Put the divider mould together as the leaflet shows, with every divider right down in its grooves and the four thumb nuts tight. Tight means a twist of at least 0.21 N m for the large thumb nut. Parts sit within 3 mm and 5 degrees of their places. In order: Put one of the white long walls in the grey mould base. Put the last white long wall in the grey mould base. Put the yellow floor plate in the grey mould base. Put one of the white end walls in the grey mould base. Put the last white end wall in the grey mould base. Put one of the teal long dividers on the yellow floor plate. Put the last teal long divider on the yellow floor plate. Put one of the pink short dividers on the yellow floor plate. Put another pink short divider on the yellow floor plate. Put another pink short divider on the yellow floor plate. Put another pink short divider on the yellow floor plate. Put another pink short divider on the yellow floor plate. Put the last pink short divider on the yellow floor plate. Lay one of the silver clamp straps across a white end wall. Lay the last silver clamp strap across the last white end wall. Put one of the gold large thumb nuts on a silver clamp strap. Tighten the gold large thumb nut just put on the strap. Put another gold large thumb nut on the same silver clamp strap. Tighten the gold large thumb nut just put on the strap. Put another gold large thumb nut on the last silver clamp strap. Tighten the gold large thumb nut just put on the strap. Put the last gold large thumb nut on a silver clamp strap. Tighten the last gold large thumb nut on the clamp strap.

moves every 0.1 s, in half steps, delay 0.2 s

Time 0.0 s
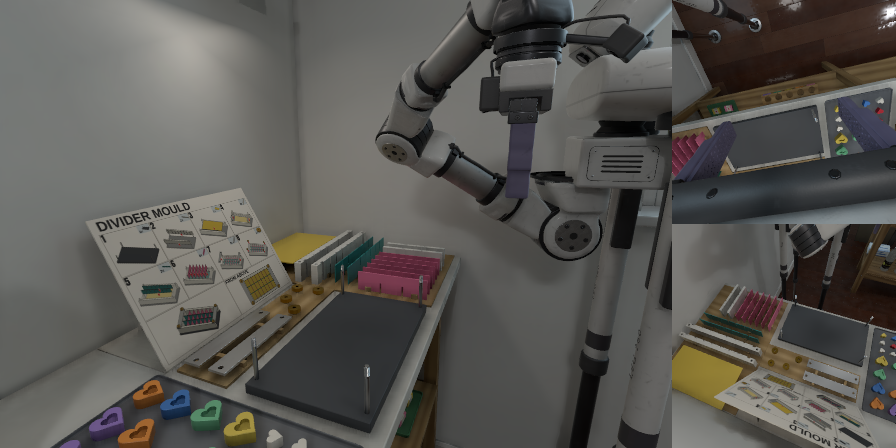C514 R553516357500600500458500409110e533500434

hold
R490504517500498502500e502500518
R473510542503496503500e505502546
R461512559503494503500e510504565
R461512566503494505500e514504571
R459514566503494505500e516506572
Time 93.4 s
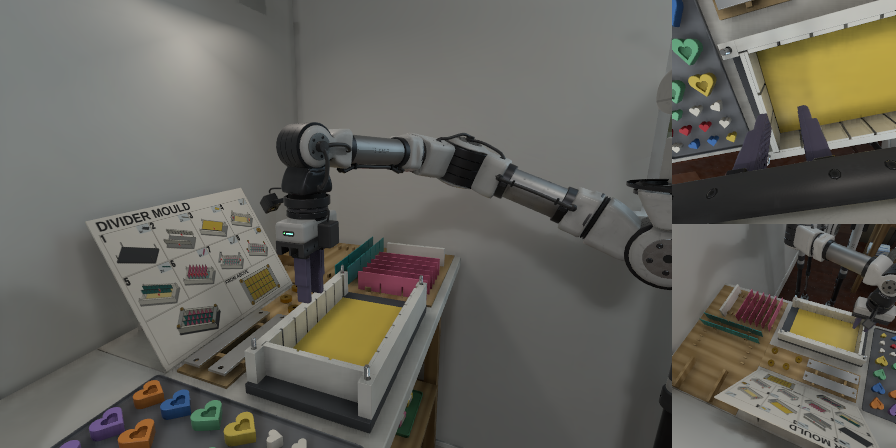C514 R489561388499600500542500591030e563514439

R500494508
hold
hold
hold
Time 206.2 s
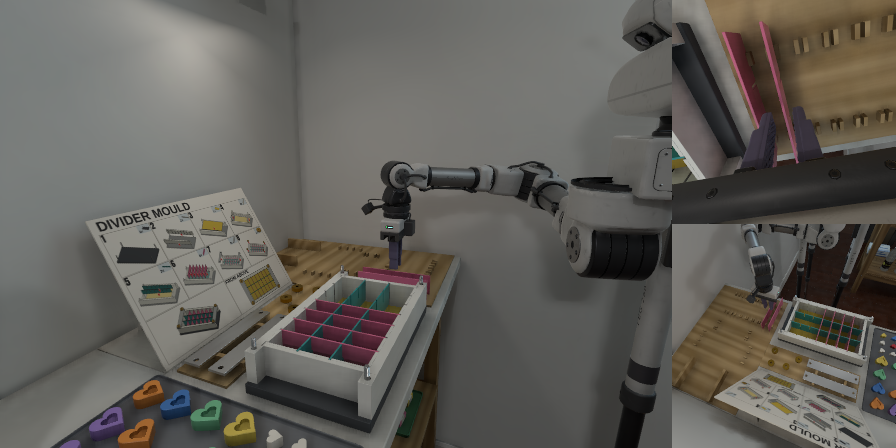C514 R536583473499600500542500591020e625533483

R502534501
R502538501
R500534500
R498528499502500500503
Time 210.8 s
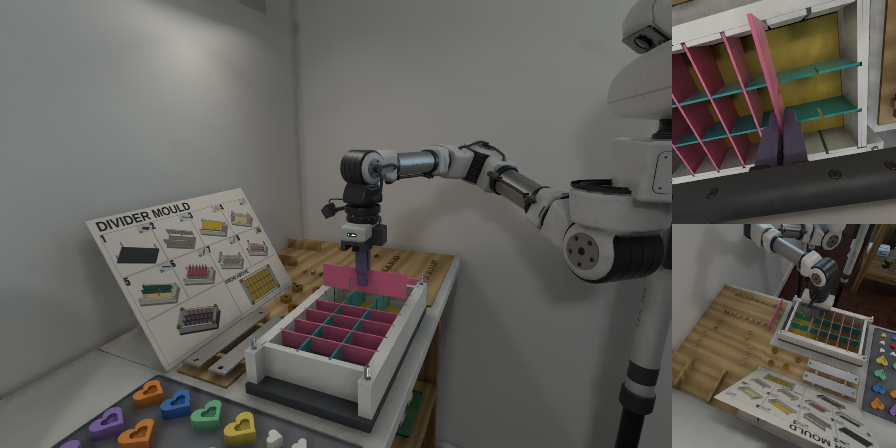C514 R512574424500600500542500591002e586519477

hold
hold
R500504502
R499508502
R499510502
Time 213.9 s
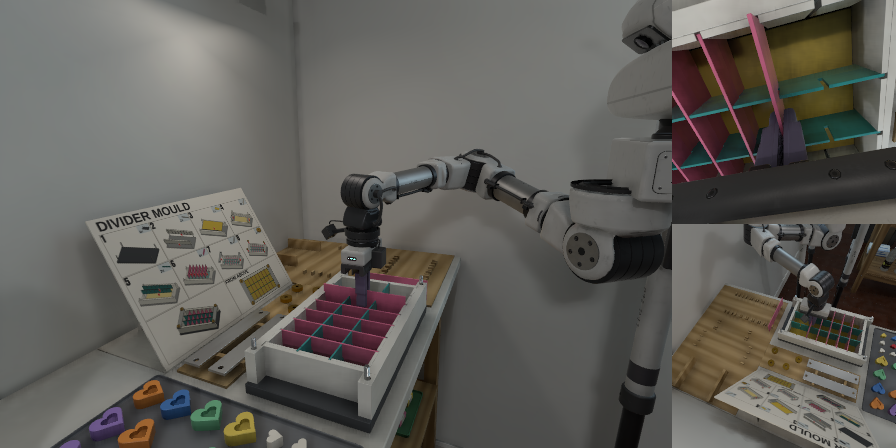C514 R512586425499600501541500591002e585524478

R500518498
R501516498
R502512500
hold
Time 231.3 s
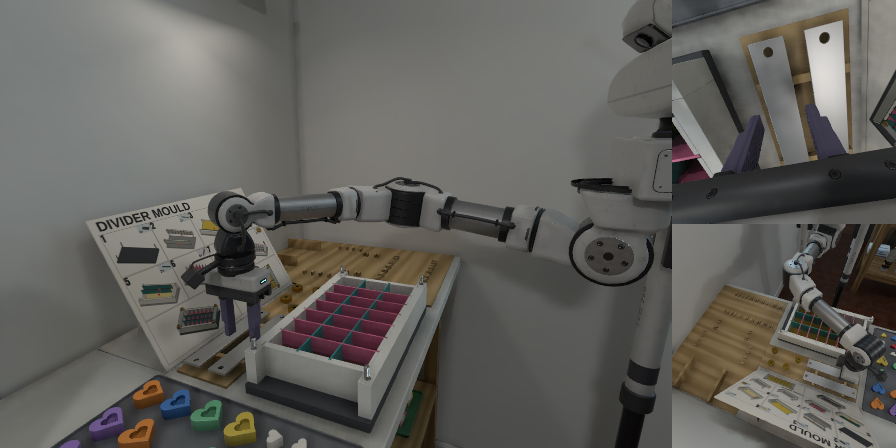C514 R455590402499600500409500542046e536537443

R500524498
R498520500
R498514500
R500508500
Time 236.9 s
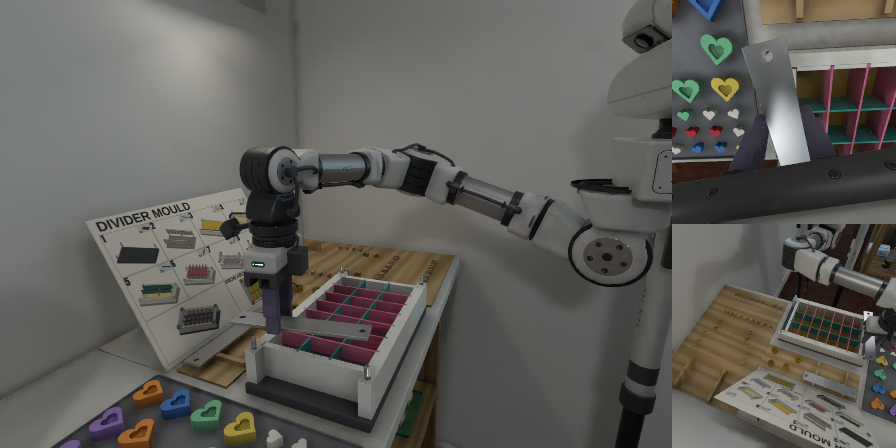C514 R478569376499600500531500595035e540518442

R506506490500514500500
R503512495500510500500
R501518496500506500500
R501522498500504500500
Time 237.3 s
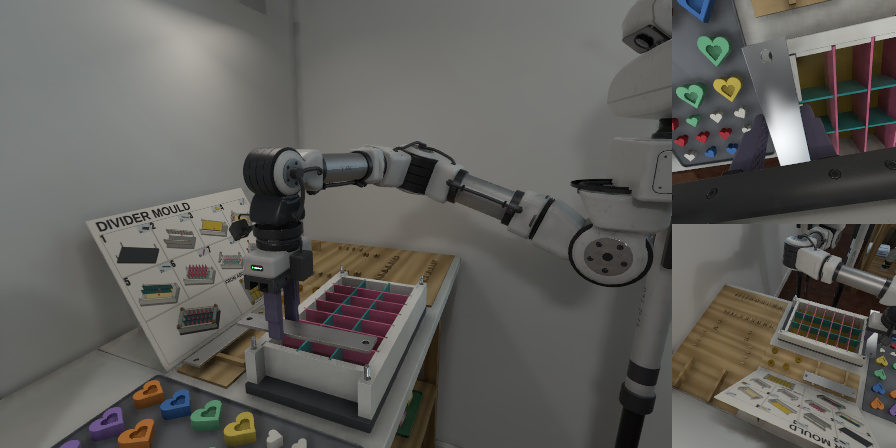C514 R479570374499600500540500592035e540518441

R501518498
R502514500
R500508500
hold
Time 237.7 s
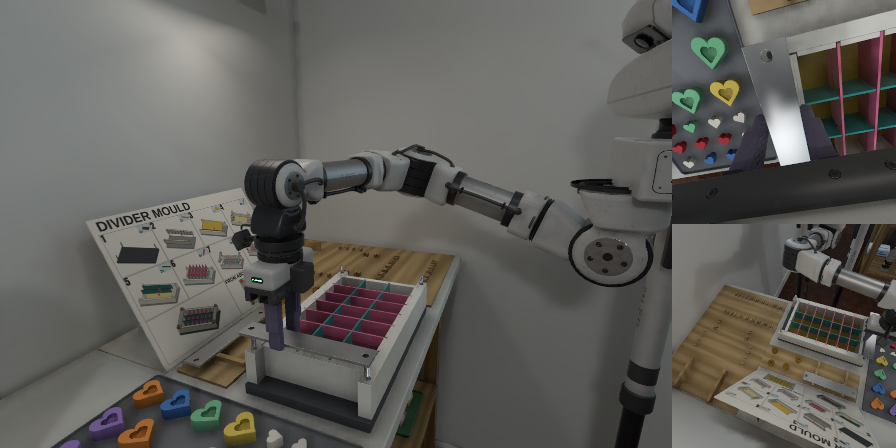C514 R479574373499600500541500591035e539519441

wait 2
R502502501
R503504503
R501506504
R500506502
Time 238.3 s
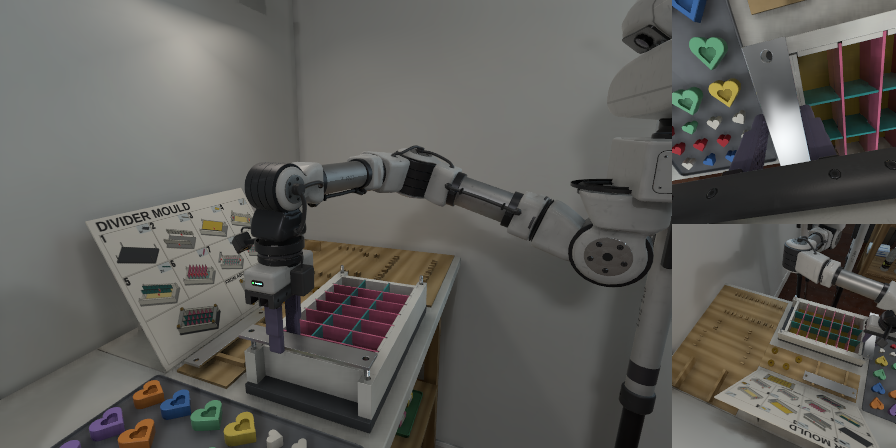C514 R480575374499600500541500591035e539520442

R500506500
R500504500
R498504500
R498506500
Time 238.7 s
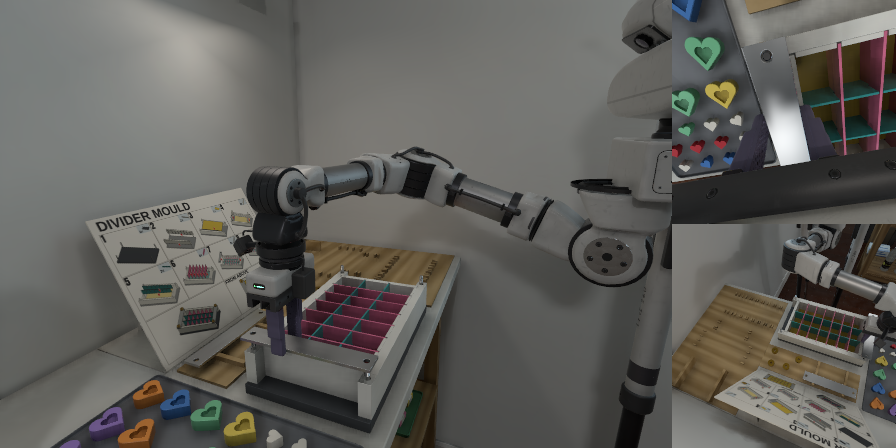C514 R480576374499600500541500591035e539520442

R500506500e499510504
R502506501
R502506500
R502506500
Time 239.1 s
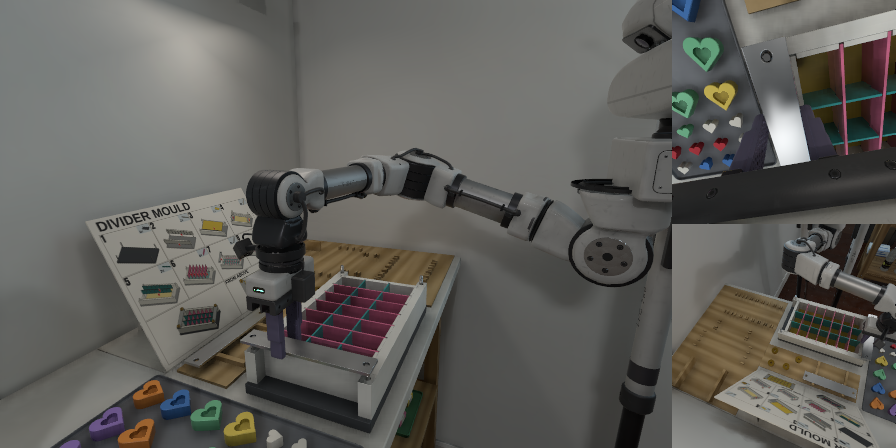C514 R480577374499600500541500591035e539522443

R502504500
hold
R500500500
hold
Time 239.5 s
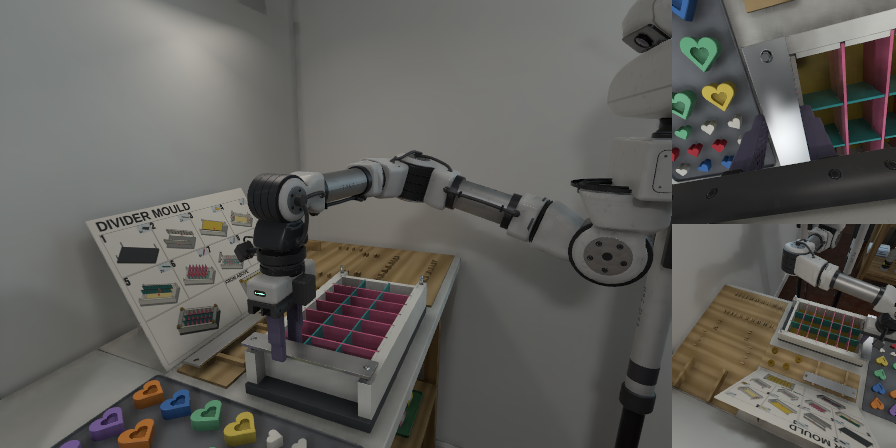C514 R480578374499600500541500591035e539522443

hold
R500502500
R500504498
R500506498
R498508499
R498508500
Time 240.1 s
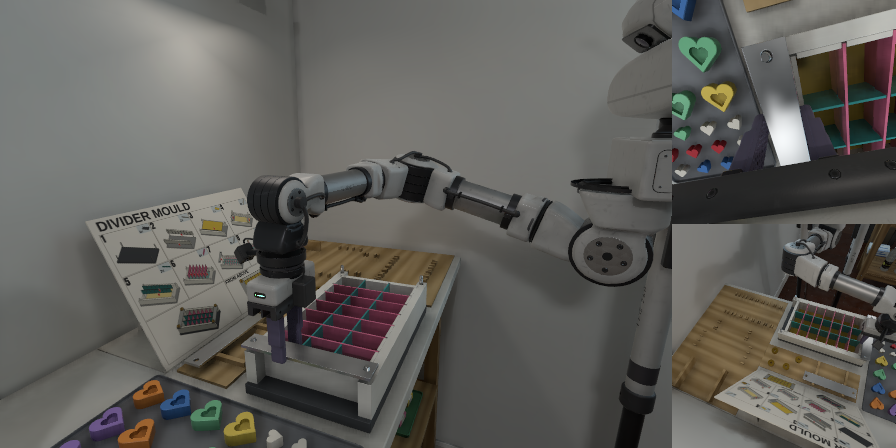C514 R480579374499600500541500591035e539522442

R500506500
R500504500
hold
hold
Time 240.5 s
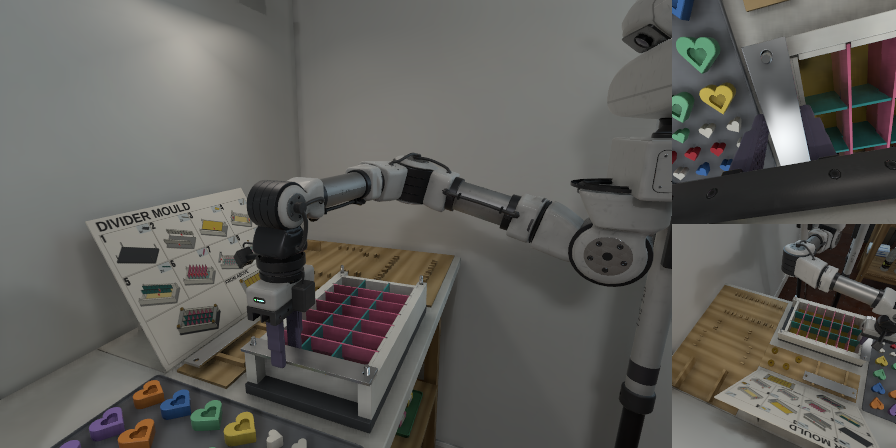C514 R480581374499600500541500591035e539523442

R500500500500500500514
R500500500500500500509
hold
hold
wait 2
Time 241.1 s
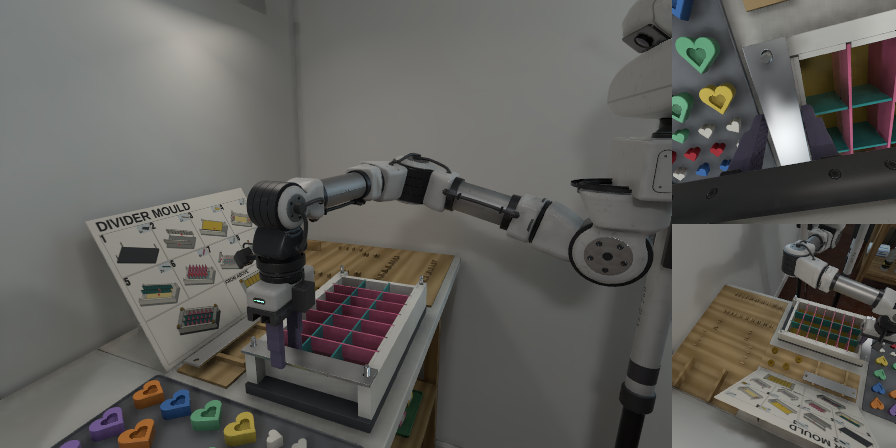C514 R480581374499600501541500591044e538523442

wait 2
R500488500
R500472500
R499456502
R497452505500498500500
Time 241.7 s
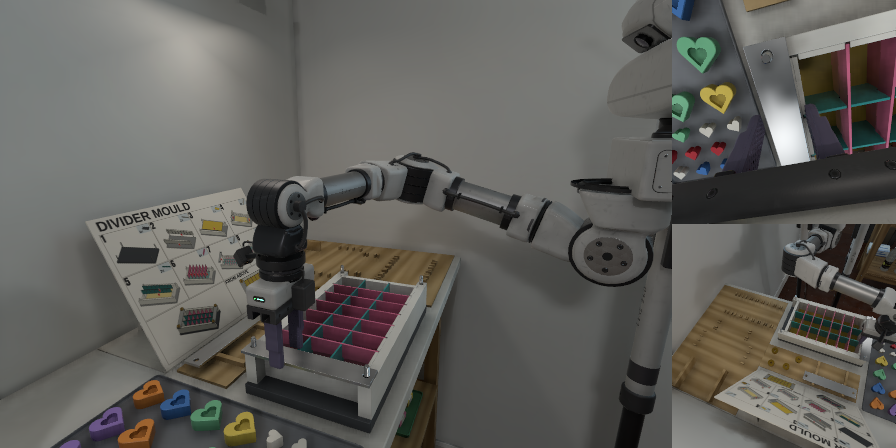C514 R479578374499600500541500591044e539522442

R488458509500490500500
R481470515500480500500
R474486521500472500500
R471496526500466500500
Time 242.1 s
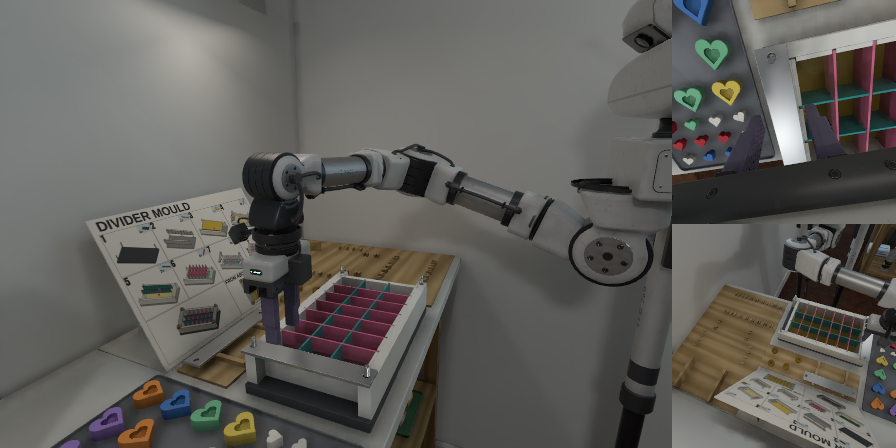C514 R477570376499600500535500594044e539519441

R472502530500464500500
R472502530500464500500
R472502530500464500500
R472500528500464500500
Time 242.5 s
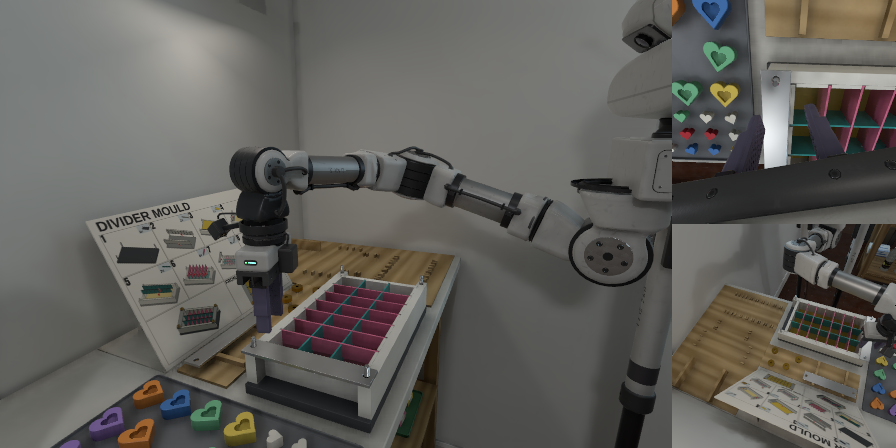C514 R472569381499600500511500599044e539521442

R470500528500464500500
R468500529500464502500
R470502528500462502500
R472502528500462500500
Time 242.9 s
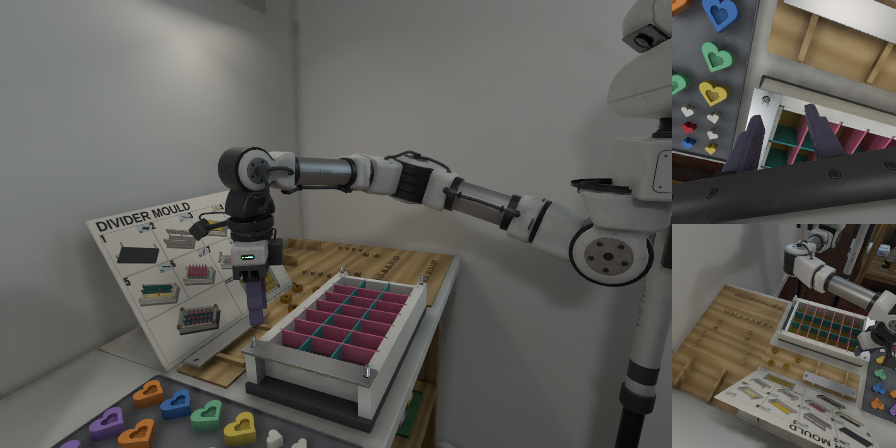C514 R465569387499600500484500599044e537523441

R474500527500464500500
R473500525500464500504
R471502526500464502500
R469504526500464502500
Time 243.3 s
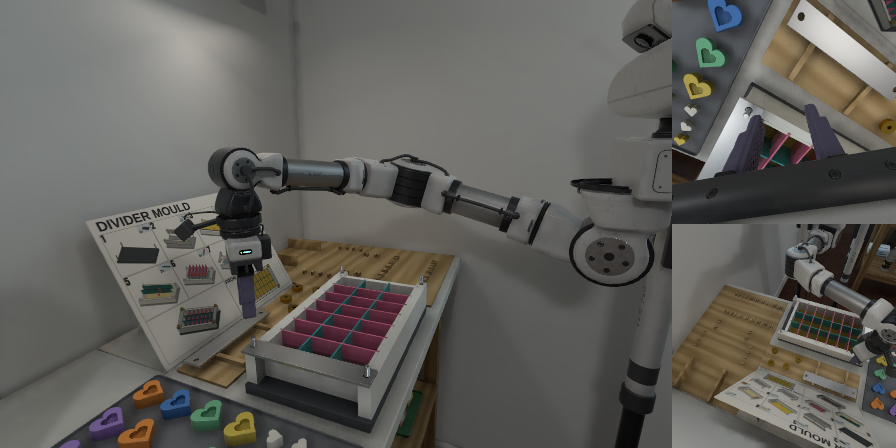C514 R459570393500600499456500590044e536525440

R470504528502464500500
R470502530502464500500
R470502528500464500497
R468502529500462502500
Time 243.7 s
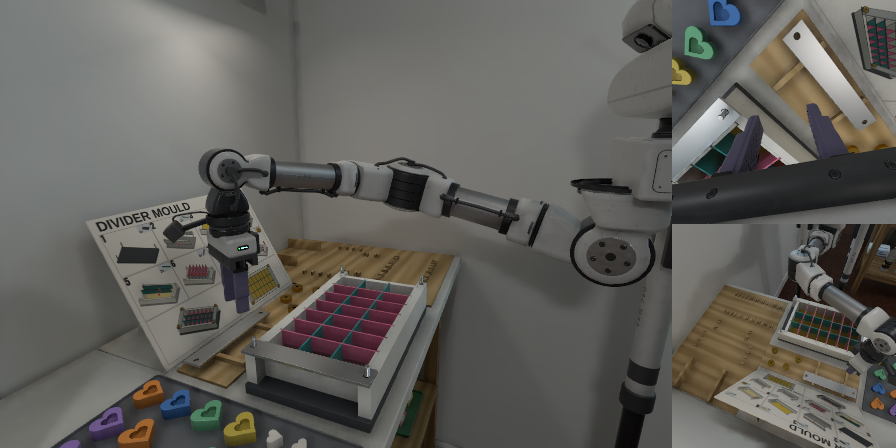C514 R453570398500600500437500577048e534526437

R466502527500462502500
R468502527500464500500
R471504526500466500500
R474508527500468500500
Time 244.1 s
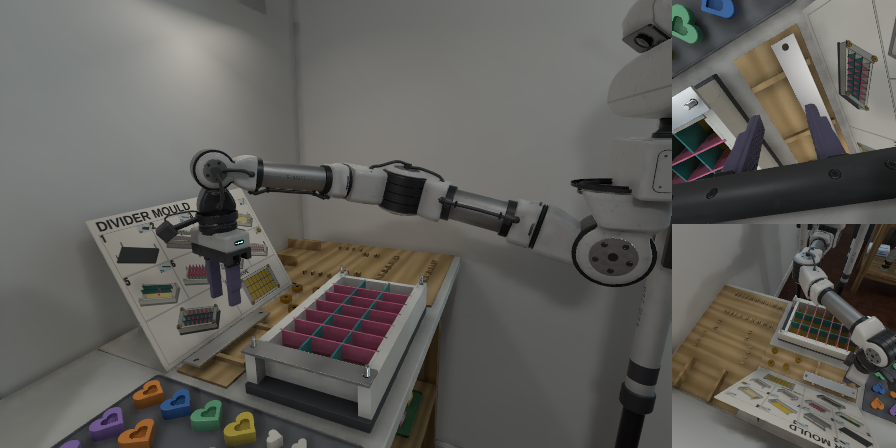C514 R447571404500600499419500558045e532527432

R481522521500476502500
R488536511500484502500
R495548503
R496552499
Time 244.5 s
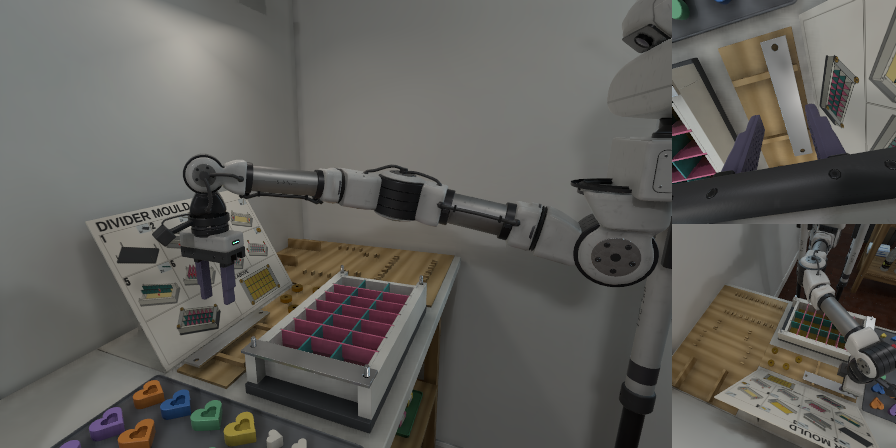C514 R443575408499600499410500543045e530530430

R498546499
R500538500
R500526502
R501518504
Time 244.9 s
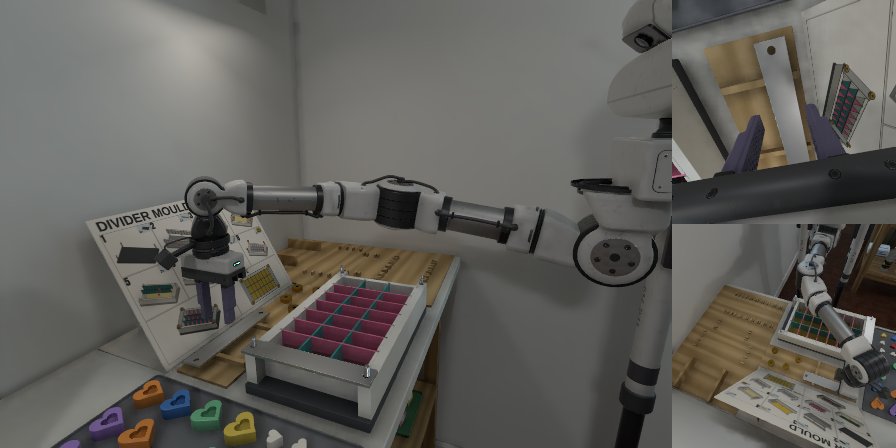C514 R442584408499600499409499542045e530535431

R500510502
hold
hold
hold
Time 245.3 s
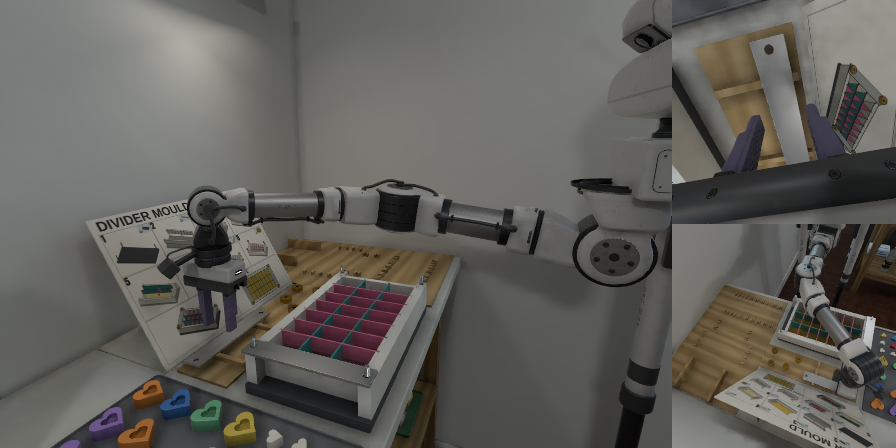C514 R442587408499600499409499542045e530536432

R500508498
R500518498
R501526498
R501528498
R499530496502500500500
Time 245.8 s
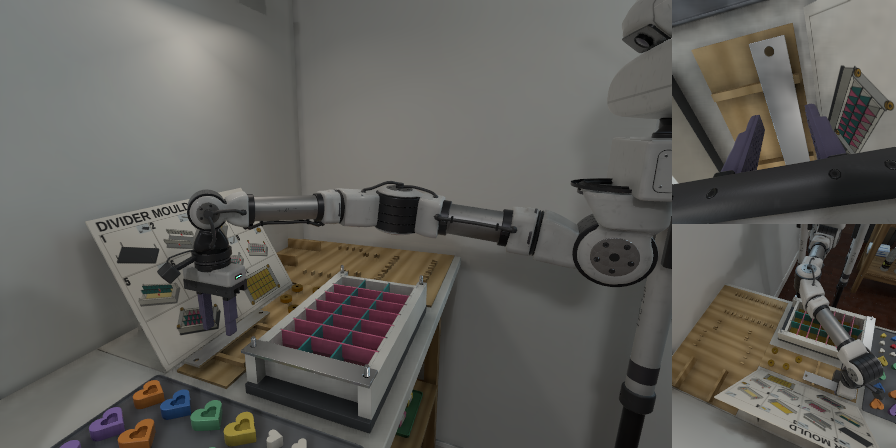C514 R442590408499600499409499542045e530537432

R497528497
R500522498
R500514502
R500508502
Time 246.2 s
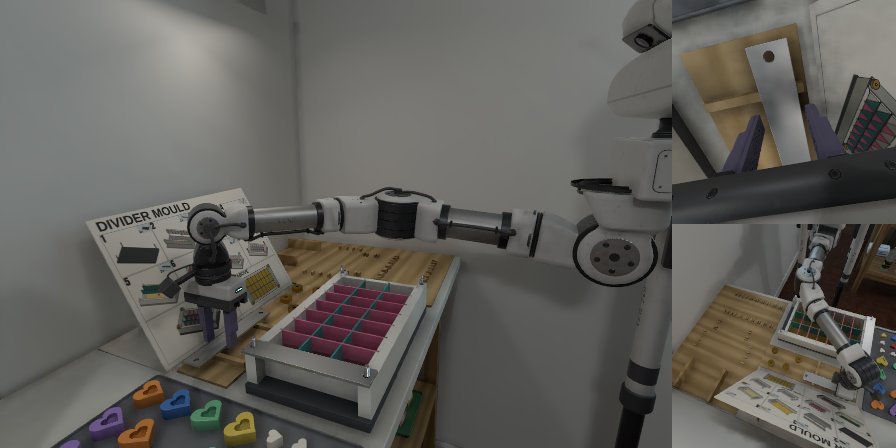C514 R442596407499600500409499542045e530540432

hold
hold
R500500500500500500460
R500500500500500500460
R500500500500500500460
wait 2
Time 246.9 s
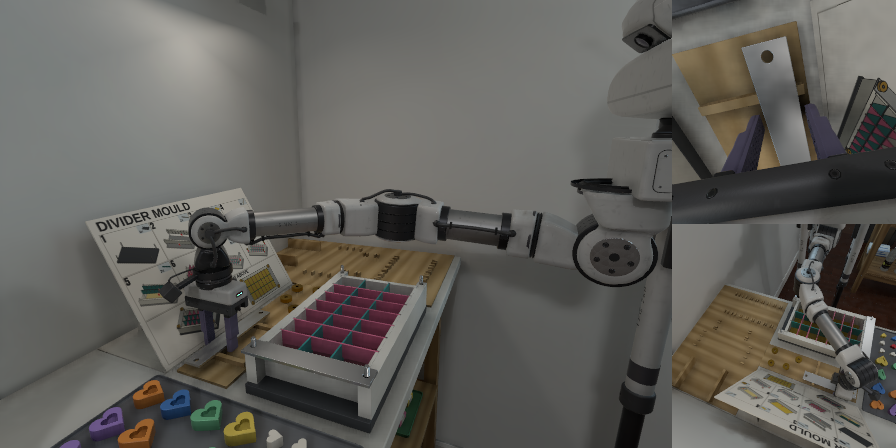C514 R442597408499600500409499542045e530541432

R500500500500500500464
hold
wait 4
R500488500
R500474500
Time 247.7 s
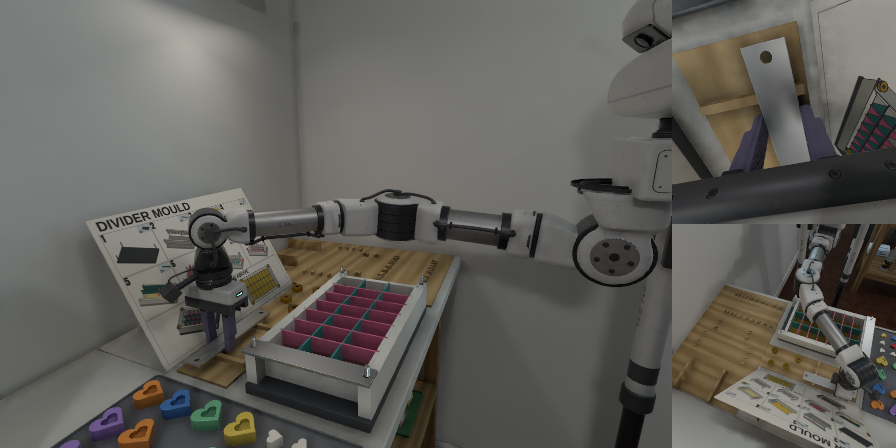C514 R442597408499600500409499542035e530541432

R500458500
R502448500
R501438498
R504430499
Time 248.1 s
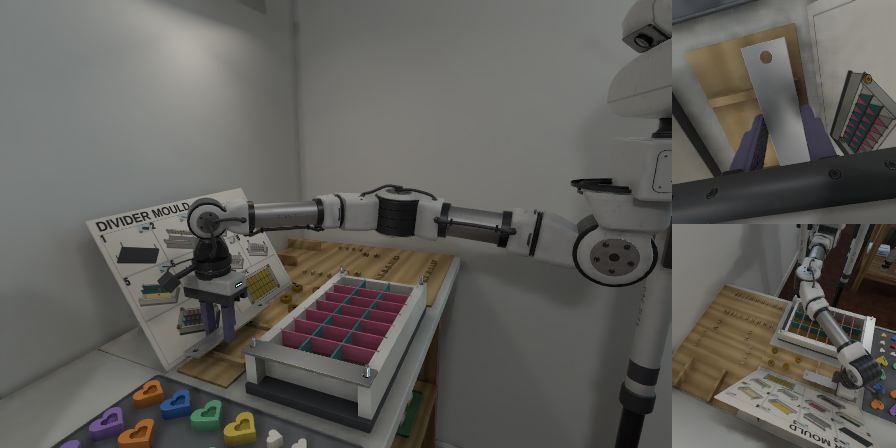C514 R442588407499600500409499542035e530537432

R504428499
R505432503
R510444506500504498500
R515458511500510498500
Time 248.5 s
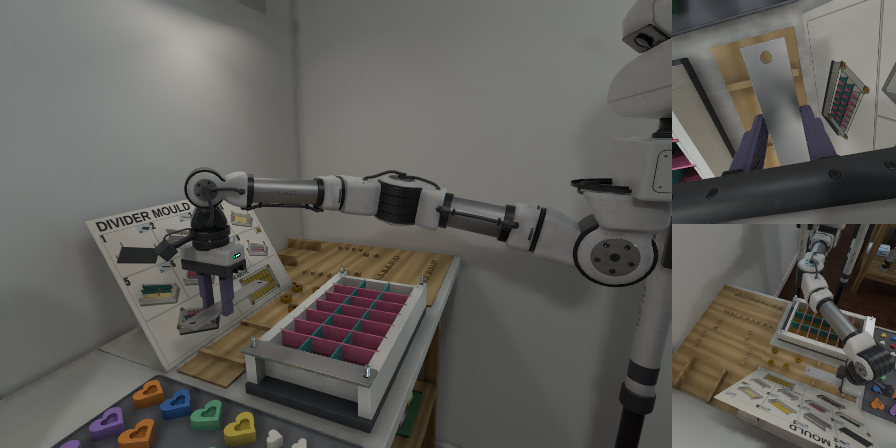C514 R443575408499600500409499542035e530530430

R528476520500518500500
R539492525500524500500
R546500528500528500500
R546500526500528498500
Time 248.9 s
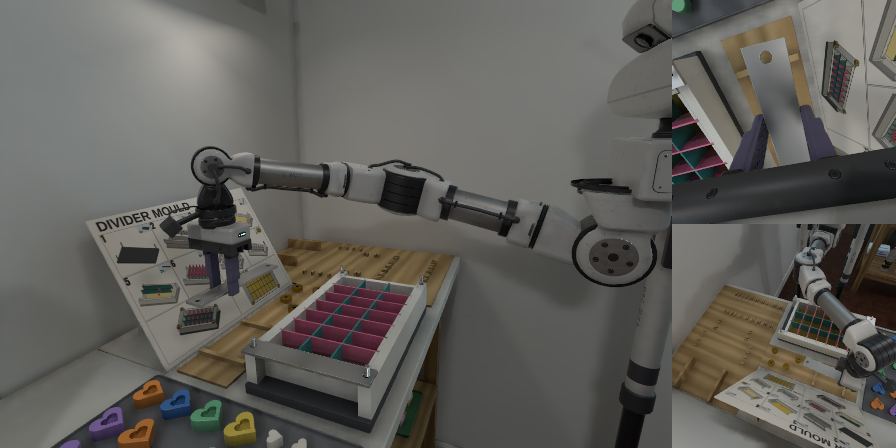C514 R448569411499600500415499552035e534527437

R546498528500528498500
R547498530500528500500
R545498530500528500500
R544500528500528498500
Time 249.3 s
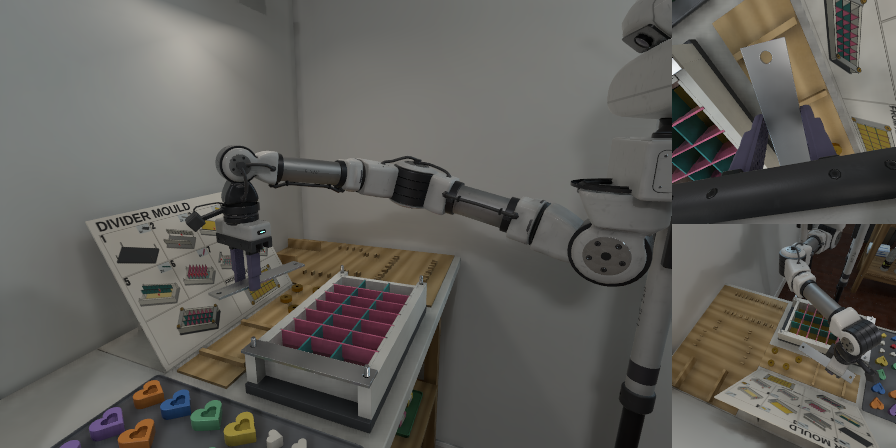C514 R458569417499600500427499568035e542526448

R546500526500528498500
R548500527500528500500e539502542
R548498527500528500500
R548498527500528498500
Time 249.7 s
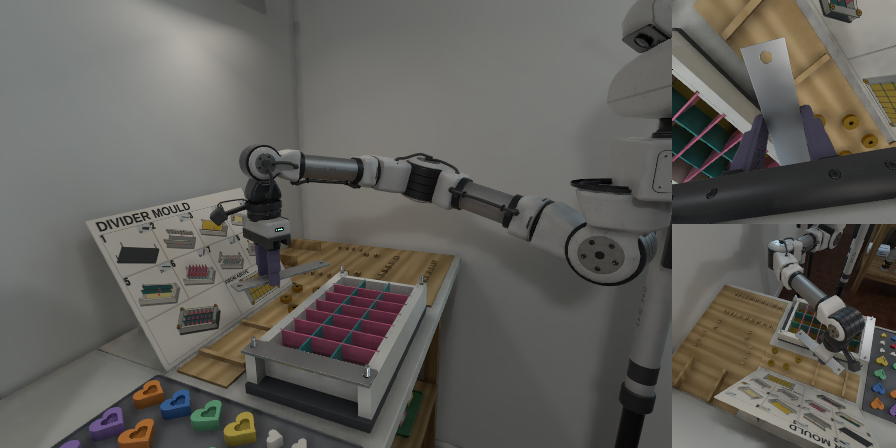C514 R467569423499600500442499582035e550525457

R548496527500528498500
R549498531500530500500
R547498531500530500500
R545498530500528498500
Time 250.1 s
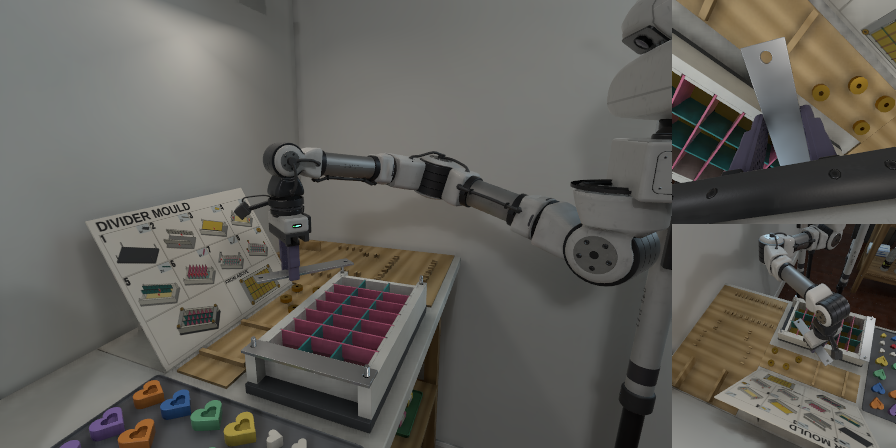C514 R477569428499600500461499592035e559524465

R547500530500528498500
R549500531500528498500
R549500529500528500500
R546498528500528500500
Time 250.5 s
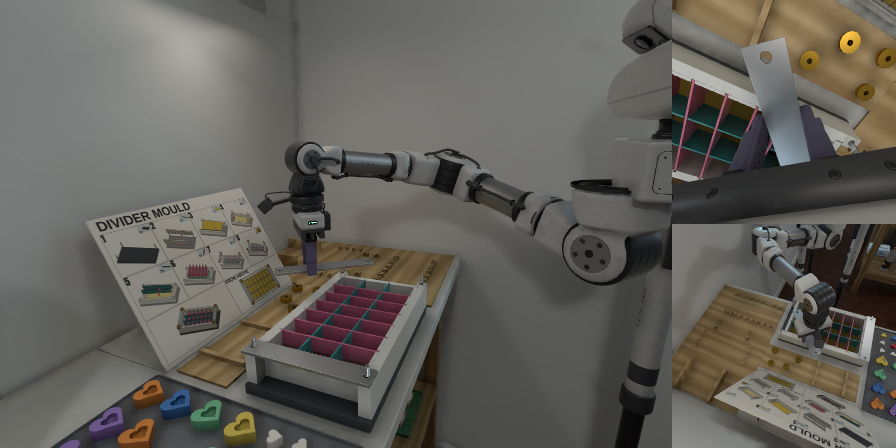C514 R487569435500600500480500598035e569523471

R544500526500528500500
R542502529500528498500
R542502529500528498500
R542498529500528498500
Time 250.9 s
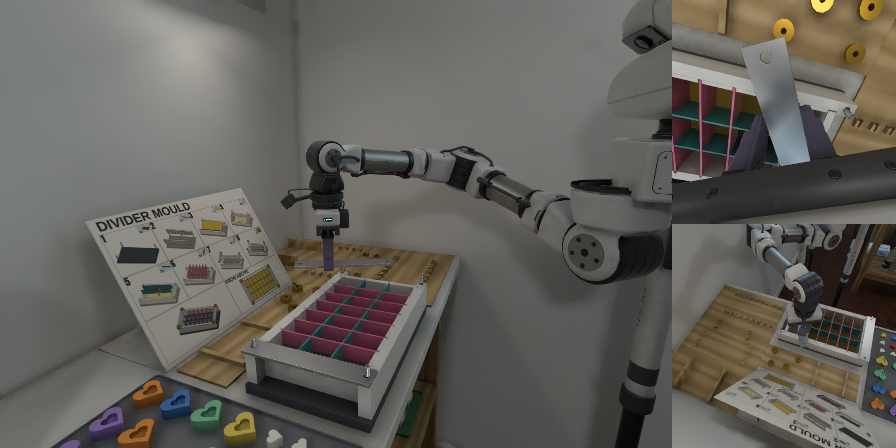C514 R497569441500600500503500600035e579522476

R546498528500528500500
R548500527500528500500
R546500528500528500500
R541500525500526498500
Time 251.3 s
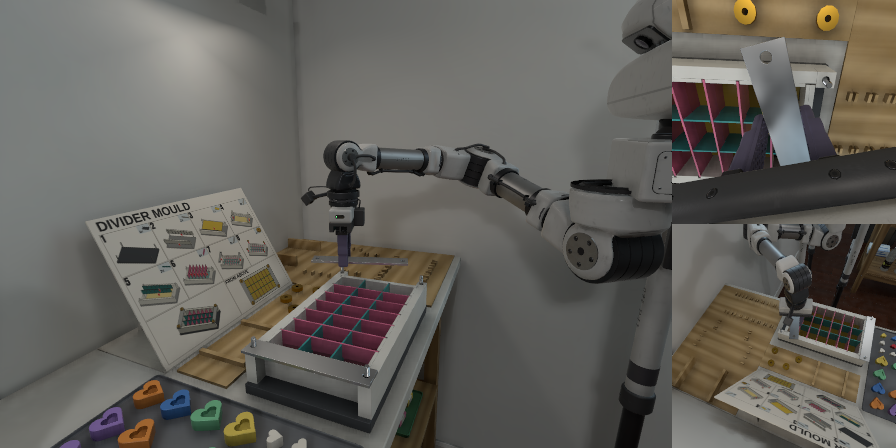C514 R506569447499600500521500598035e590521479

R537502524500522498500
R532504521500520498500e533504508
R525508516500514500500
R517514510500510500500
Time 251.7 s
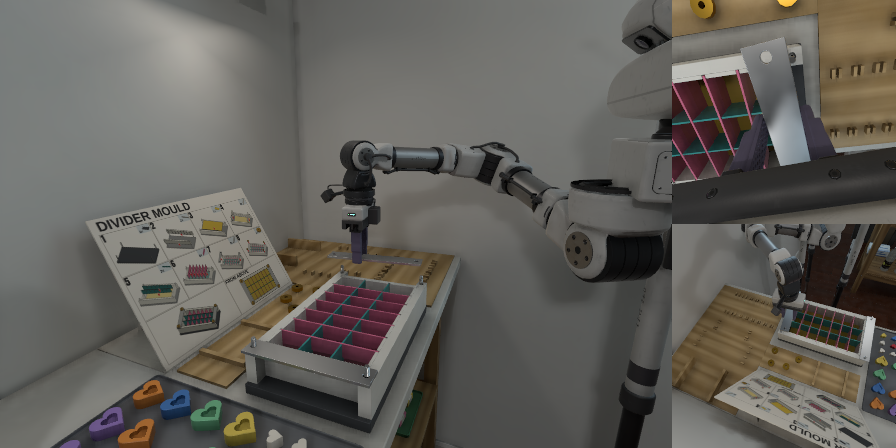C514 R513570451500600500537500593035e599521480

R510520506
R504522501
R500520500500502500500
R498516500
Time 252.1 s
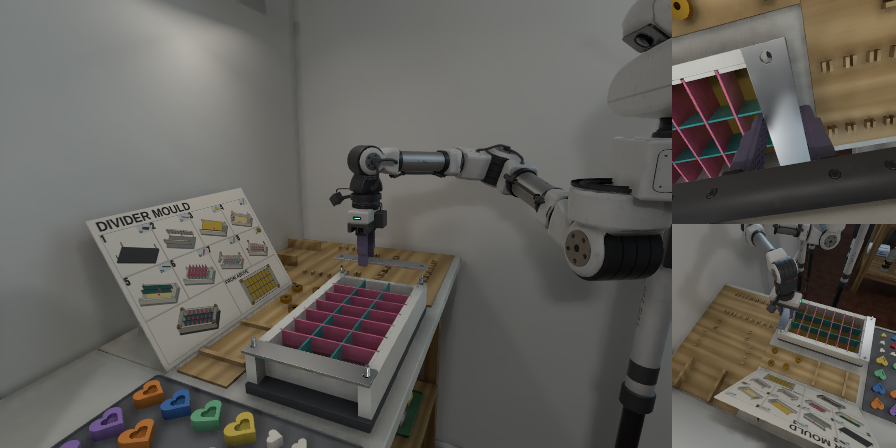C514 R516574453500600500541500591035e601522481

R498510500
R500504500
hold
hold
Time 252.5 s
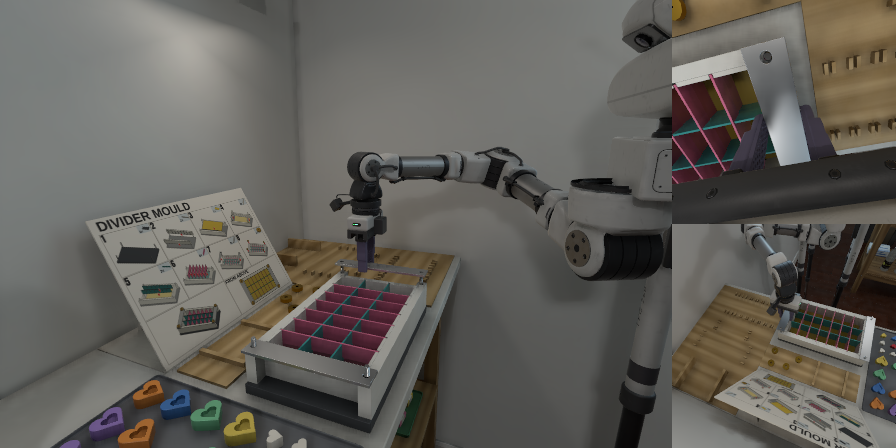C514 R516576453500600500542500591035e601523482

R500500500
R500502502501498498500
R500504502
R500504500
R502506500
hold
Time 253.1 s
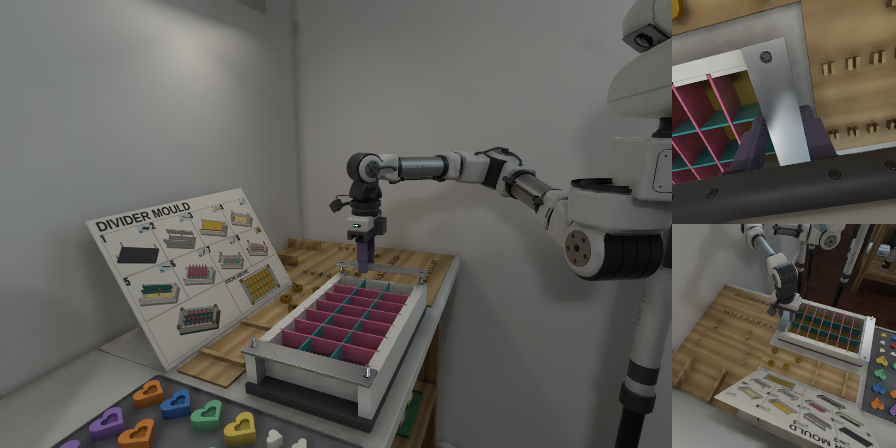C514 R516577453501600501541499591035e601523482

R500504500
R500504500
R500506502
R500504502500500502500
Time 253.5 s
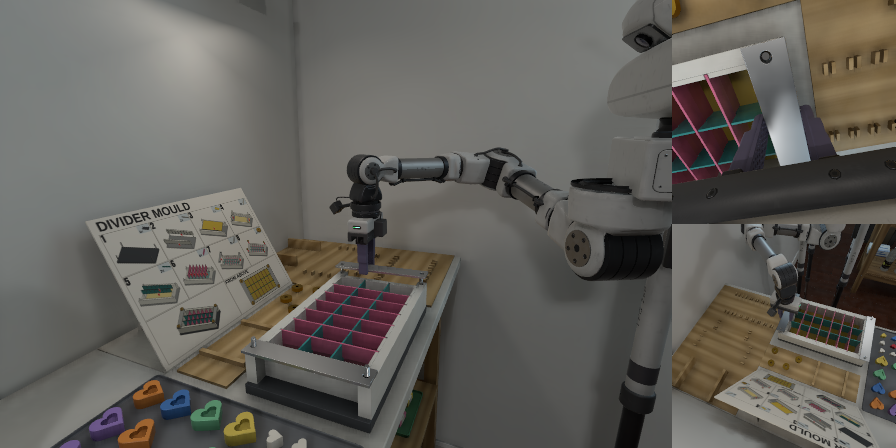C514 R516577453501600500541499591035e601524482

R500502500
hold
hold
R500502502
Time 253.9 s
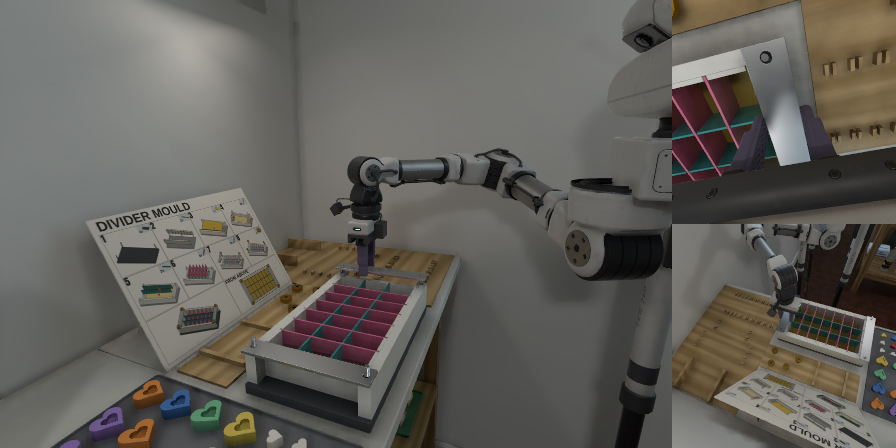C514 R516578453500600501542499591035e601524482

R502504501
R500506502
R500508500
R500508502
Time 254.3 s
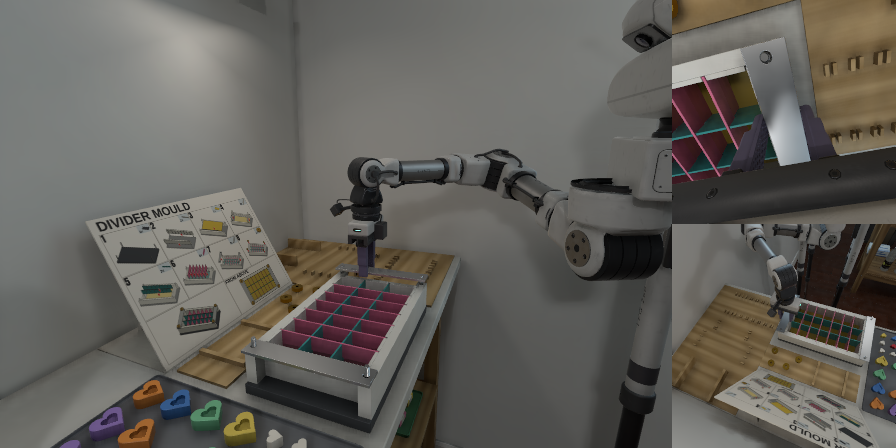C514 R516579453500600500542500591035e602525482

R500508502
R500506500
R500506500
R500504500
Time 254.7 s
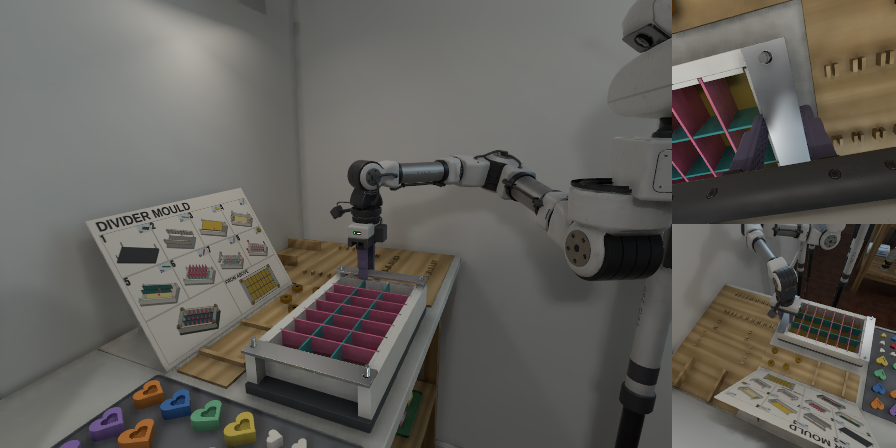C514 R516581453500600501542500591035e601525482

hold
hold
R500506500
hold
hold
R500508500500498500514
R500508500500498500509
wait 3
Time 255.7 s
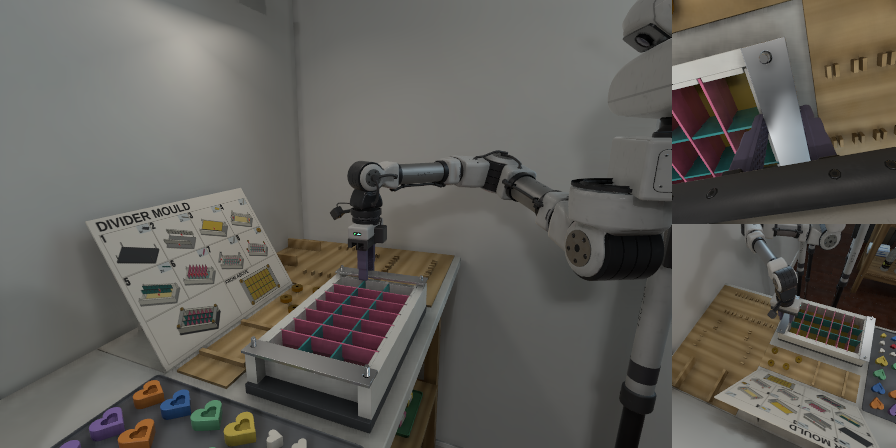C514 R516581453500600501541500591043e602526482

hold
hold
hold
R500498500500496500500
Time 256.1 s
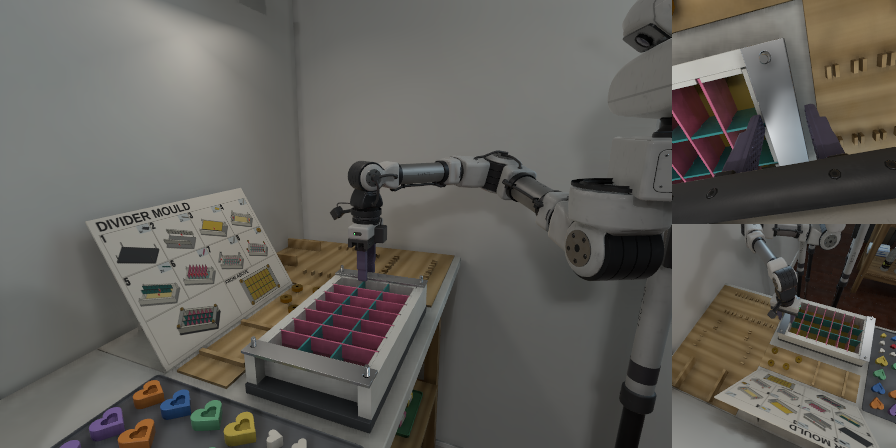C514 R516581453500600500541500591044e601526482

R500486500500488500500
R500470500500482500500
R500460500500476500500
R496462501500470500500
R491472504500466500500
